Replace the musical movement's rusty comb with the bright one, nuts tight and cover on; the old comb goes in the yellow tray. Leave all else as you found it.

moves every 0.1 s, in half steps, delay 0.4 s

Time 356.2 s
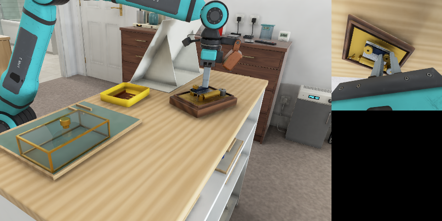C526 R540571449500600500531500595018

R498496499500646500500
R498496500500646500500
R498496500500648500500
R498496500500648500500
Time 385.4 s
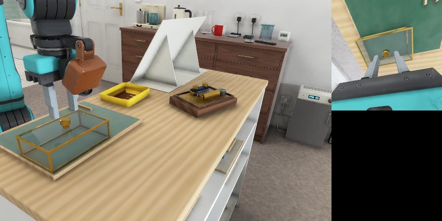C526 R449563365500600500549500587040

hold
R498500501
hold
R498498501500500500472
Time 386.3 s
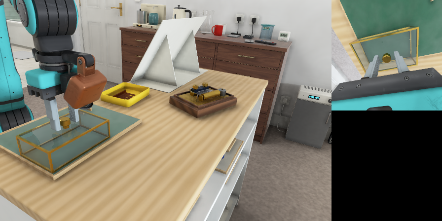C526 R449570364500600500549500587034

R498470501
R498462501
R499464503
hold
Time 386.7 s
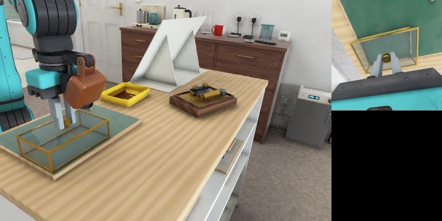C526 R449570364500600500549500587021

hold
hold
hold
R508484510500502500500
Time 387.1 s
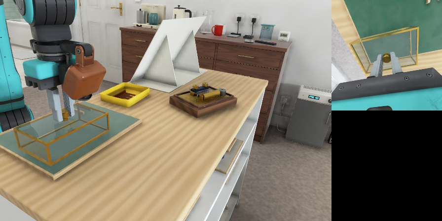C526 R449564364500600500549500587021

R521470521500504500500
R554444548500508500500
R588426574500510500500
R612432597500512500500
R622450609500514500500
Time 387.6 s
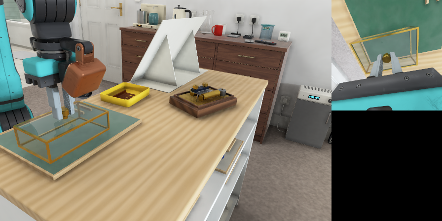C526 R449564364500600500549500587021

R624470614500516500500
R625482614501516497500
R625492613501516497500
R625498614502516499500
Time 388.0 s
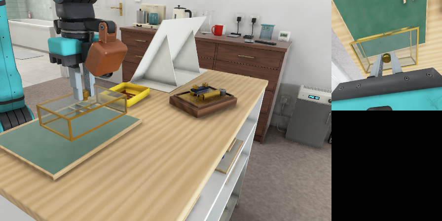C526 R461554374500600500553500585021

R629498616502516499500
R635498617502516499500
R636498618502516499500
R633500618502516499500
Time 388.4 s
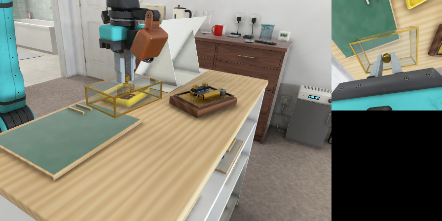C526 R482550392500600499561501580021

R627498617500514500500
R624496614500514500500
R622496610501514499500
R619500604501516499500
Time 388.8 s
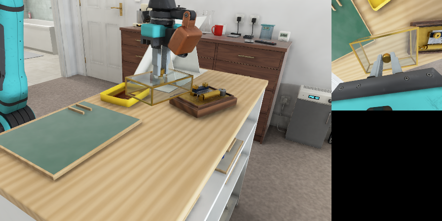C526 R503550410500600500568500574021

R598502582501512499500
R570502559501510498500
R538500532
R515500513
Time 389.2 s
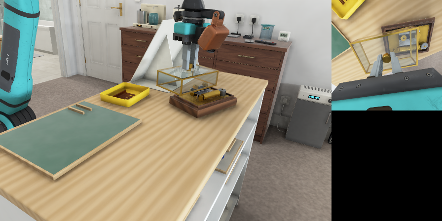C526 R524550429499600499574501568021

hold
hold
hold
hold
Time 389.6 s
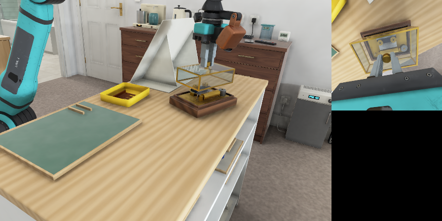C526 R538551441500600500578500563021

hold
hold
R497496497
R495496496
hold
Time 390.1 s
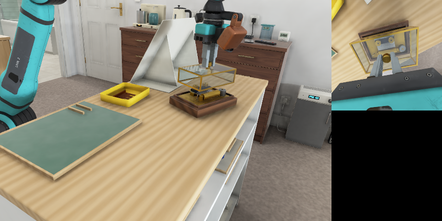C526 R539552441500600500578500563021

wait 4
R496500499
R496508499500498500500
R497520500
R499536502
R502546501
